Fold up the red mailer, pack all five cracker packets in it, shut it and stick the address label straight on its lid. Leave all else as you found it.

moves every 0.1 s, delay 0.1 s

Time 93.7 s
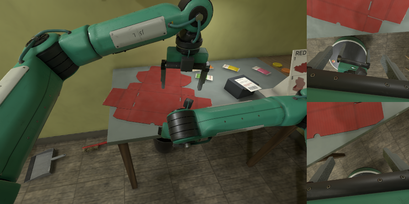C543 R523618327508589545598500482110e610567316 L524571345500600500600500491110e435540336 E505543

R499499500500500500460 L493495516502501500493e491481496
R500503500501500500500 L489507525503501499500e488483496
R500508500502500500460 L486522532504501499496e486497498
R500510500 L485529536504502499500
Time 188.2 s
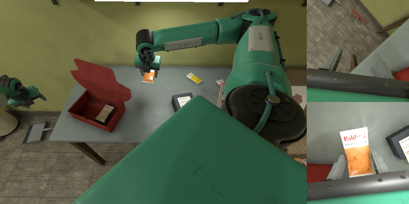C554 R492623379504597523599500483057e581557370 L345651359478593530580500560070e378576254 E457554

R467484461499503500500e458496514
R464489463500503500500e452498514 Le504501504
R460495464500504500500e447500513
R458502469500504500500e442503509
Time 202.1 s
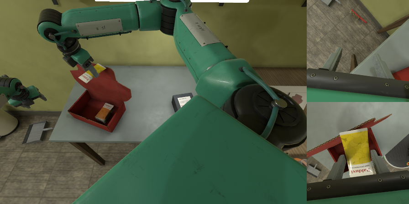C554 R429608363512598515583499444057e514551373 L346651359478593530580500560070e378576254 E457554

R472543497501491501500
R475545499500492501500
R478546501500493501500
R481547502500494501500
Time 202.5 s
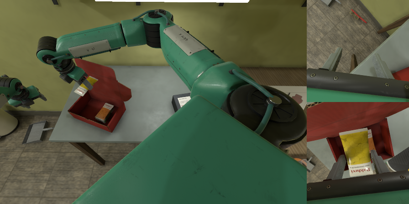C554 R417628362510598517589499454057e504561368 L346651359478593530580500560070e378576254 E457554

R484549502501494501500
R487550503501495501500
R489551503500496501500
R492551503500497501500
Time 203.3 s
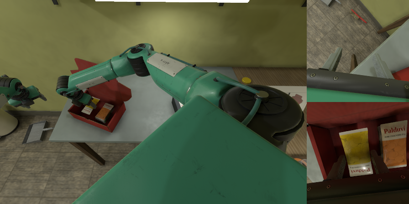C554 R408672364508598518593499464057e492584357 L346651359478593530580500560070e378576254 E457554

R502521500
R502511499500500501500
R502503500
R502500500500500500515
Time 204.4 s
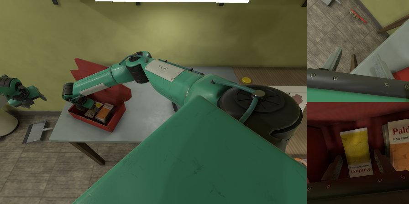C554 R409679364507598518593500464072e491588355 L346651359478593530580499560070e378576254 E457554

hold
hold
R502499499
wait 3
R501488500
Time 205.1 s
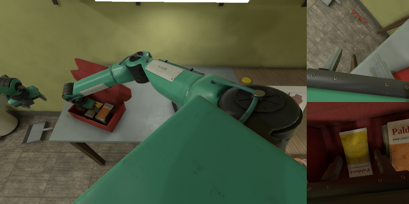C554 R409679364507598518593500464072e491588355 L346651359478593530580499560070e378576254 E457554

R501476500
R500465500
R503459497500501500500
R518462492500503500500
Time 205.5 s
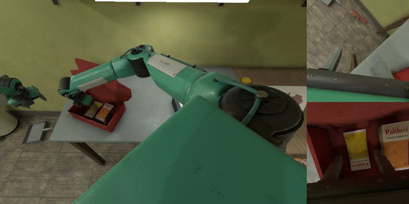C554 R409665364507598518593500463072e494580360 L346651359478593530580499560070e378576254 E457554

R534472486500506500500
R545482483500508500500
R549489481500509500505
R550494481500509500500
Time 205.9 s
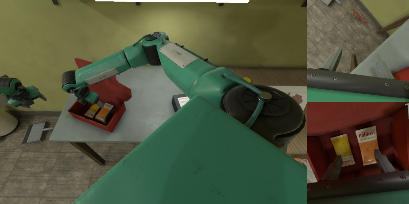C554 R427656357508598518588501453077e510575369 L346651359478593530580500560070e378576254 E457554

R550496481499509500500
R551498482499510499500
R553498483500511499500
R553498485500511499500
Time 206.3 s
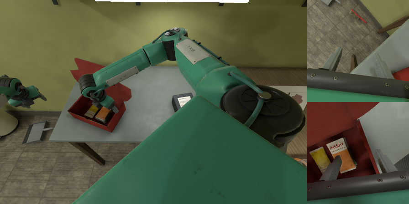C554 R449655350511598516581501441077e527575374 L346651359478593530580500560070e378576254 E457554

R553499486500511499504
R553500489500511500500e540497503
R554501491499512500500
R554500496499513500500
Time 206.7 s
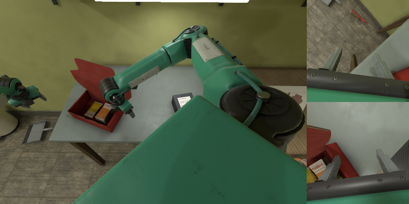C554 R473654346513598513569501428081e547573375 L346651359478593530580500560070e378576254 E457554

R553500500500514499500
R553500505500515499500
R552500510500516499500
R550500515500517500500
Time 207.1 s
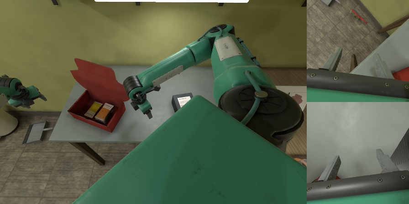C554 R496655348516598510551500414081e571571372 L346651359478593530580500560070e378576254 E457554

R548500519500517500500
R547500522500517499500
R546499524500517499500
R546500525500517500500
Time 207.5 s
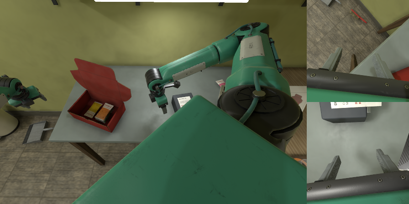C554 R517655359518598505526500403081e593565364 L345651359478593530580500560070e378576254 E457554

R545500525501517500500
R545500525501517500500
R545500526500518500500
R545500526500518500500
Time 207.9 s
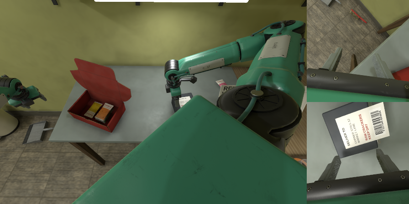C554 R536656371519598500499500400081e608559353 L345651359478593530580500560070e378576254 E457554

R544500526500517499500
R544500526500517499500
R544500525501518500500
R544501525501518500500
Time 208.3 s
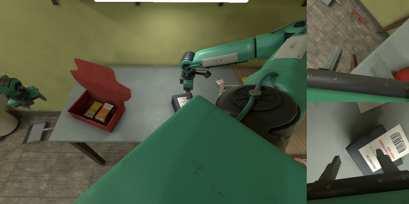C554 R556657383518598494472500404081e616555346 L345651359478593530580500560070e378576254 E457554

R545501525501518500500
R544502525501517500500e507500493
R544502524500517500500
R543502523500518500500
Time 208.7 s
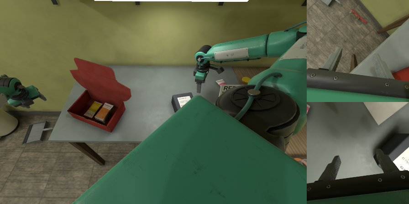C554 R576657395516598489447499415081e620552342 L345650359478593530580500560070e377576254 E457554

R543502524501518499500
R543503523501518499500
R543502523501518500500
R542502523501518500500
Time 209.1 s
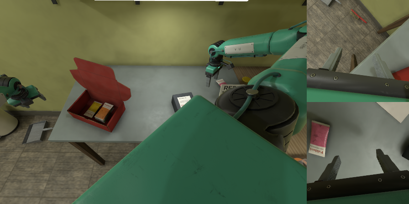C554 R595659406512598485425500433081e619552342 L345650359478593530580500560070e377576254 E457554

R542503522500518500500
R541505522500517499500
R540505522501517499500e481512518
R532507517501514500500e481512519
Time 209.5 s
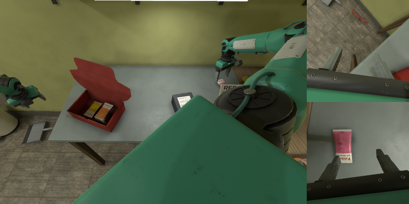C554 R613662417508598482410499456081e613557348 L345650359478593530580500560070e377576254 E457554

R523508512501510500500e482512517
R512505506501505499500e487509511
hold
hold
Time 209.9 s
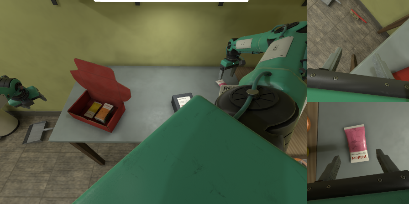C554 R620666421507598482406500465081e609560352 L345651359478593530580500560070e378577254 E457554

hold
hold
hold
R499498498
R498498498
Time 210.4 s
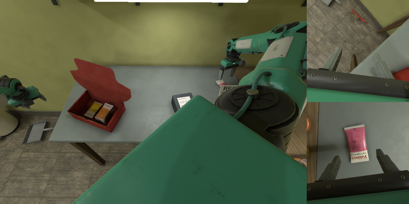C554 R620666421507598482406500465081e609560352 L345651359478593530580500560070e378577254 E457554

hold
hold
hold
R503512494500501500503
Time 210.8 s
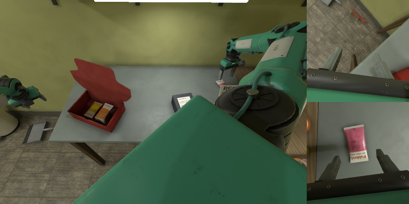C554 R619665421507598482406500465081e609560352 L345651359478593530580500560070e378577254 E457554

R506526490500502500495
R505529493500502500500
R502525497500501500492
R500517498
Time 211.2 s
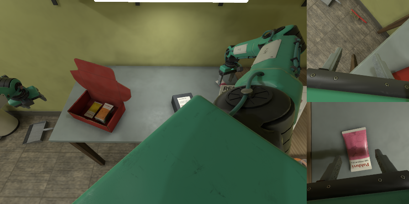C554 R621678418506598481405500468072e604566355 L345651359478593530580500560070e378577254 E457554

R500508498
R499502498
hold
R500498499
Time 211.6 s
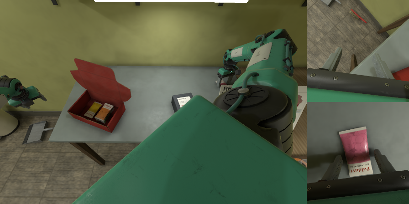C554 R621681418506598481405500468072e603568356 L345651359478593530580500560070e378576254 E457554

hold
R500498499501500500483
hold
R500498498500500500500
hold
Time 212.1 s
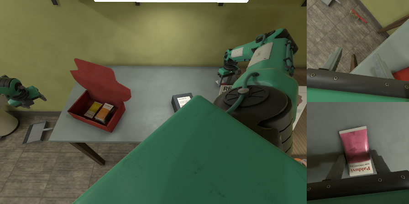C554 R621680419506598482405500468055e603568356 L345651359478593530580500560070e378577254 E457554

hold
hold
hold
hold
